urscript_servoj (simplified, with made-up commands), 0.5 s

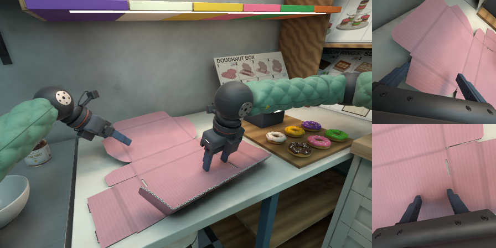R joints 78 39 -82 129 -113 95 -95, 613 -56 17, 27 1 -96, 5 -100 0, 60. L joints 63 44 -56 95 96 -72 -26, 858 163 58, 12 -65 -75, -93 -33 13, 110. Torso joints 575. Base. Camera 245 259 354, 79 -47 -40, -53 -85 -4
right: servoj([1.3534, 0.6843, -1.4330, 2.2537, -1.9795, 1.6524, -1.6657])
right: rq_move(115)
left: servoj([1.0996, 0.7709, -0.9693, 1.6612, 1.6703, -1.2576, -0.4451])
left: rq_move(0)
set_torso([0.575])
set_base([0.000, 0.000, 0.0000])

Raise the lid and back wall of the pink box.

right: servoj([1.3379, 0.6820, -1.4472, 2.2465, -1.9969, 1.6451, -1.6564])
left: servoj([1.0444, 0.7949, -0.8742, 1.6874, 1.8379, -1.1878, -0.4143])
set_torso([0.574])
set_base([0.000, 0.000, -0.0001])
